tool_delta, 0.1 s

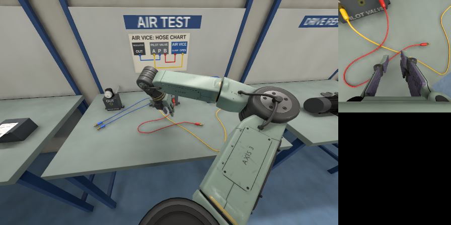R -2 391 475, 30 89 33, 93 -19 -33, 30. Base. Head 11 40. Camera 511, 0 64 77, 100 0 0

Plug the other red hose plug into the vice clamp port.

R507512505491499517500 B500500500 E501500
